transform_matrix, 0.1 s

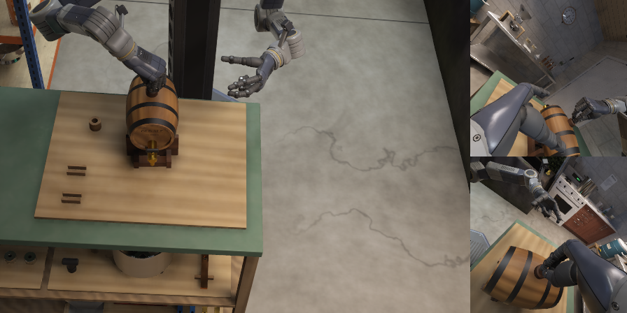R 443 -233 240, 0 0 -100, 31 95 0, 0, tips 15 43 123, 24 49 125, 5 48 124, -10 41 60, -21 40 54. L 432 -22 239, -4 -100 0, -100 4 0, 96, tips 15 12 123, 24 -102 126, 6 -106 125, -10 -40 66, -21 -39 60. Base. Camera 1606 -399 1543, -56 20 -80, 22 97 9
right matrix: -0.950 0.312 0.003 0.443 0.312 0.950 0.002 -0.233 -0.002 0.003 -1.000 0.240; gripper: 0.000; thumb: 0.015 0.043 0.123; index: 0.024 0.049 0.125; middle: 0.005 0.048 0.124; ring: -0.010 0.041 0.060; little: -0.021 0.040 0.054
left matrix: -0.003 -0.999 -0.045 0.432 0.001 0.045 -0.999 -0.022 1.000 -0.003 0.001 0.239; gripper: 0.096; thumb: 0.015 0.012 0.123; index: 0.024 -0.102 0.126; middle: 0.006 -0.106 0.125; ring: -0.010 -0.040 0.066; little: -0.021 -0.039 0.060
base: 0.000 0.000 0.000

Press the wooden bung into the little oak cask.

right matrix: -0.950 0.311 0.000 0.442 0.311 0.950 0.003 -0.233 0.001 0.003 -1.000 0.239; thumb: 0.019 0.068 0.111; index: 0.019 0.036 0.119; middle: 0.005 0.037 0.117; ring: -0.010 0.042 0.057; little: -0.021 0.041 0.053
left index: 0.024 -0.106 0.124; middle: 0.007 -0.106 0.125; little: -0.022 -0.039 0.059
